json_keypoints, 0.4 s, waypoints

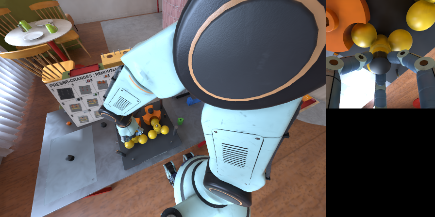R 275 255 939, 0 0 -100, -99 -15 0, 28, tips 0 -22 145, 18 10 145, -20 12 145. Base. Camera 37 184 1489, 49 -21 -85, -38 -92 0
{"arm": {"points": [274.3, 254.9, 1058.7, 298.4, 258.7, 938.8, 251.3, 251.8, 938.6], "thumb": [0.0, -21.9, 145.2], "index": [18.1, 9.9, 145.3], "middle": [-19.7, 11.7, 145.1]}, "base": [0.0, 0.0, 0.000]}

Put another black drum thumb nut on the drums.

{"arm": {"points": [274.4, 254.2, 1057.8, 289.5, 248.3, 937.7, 259.5, 261.3, 937.8], "thumb": [0.0, -13.3, 141.8], "index": [10.2, 5.1, 142.3], "middle": [-10.2, 5.2, 140.6]}, "base": [0.0, -0.1, 0.000]}
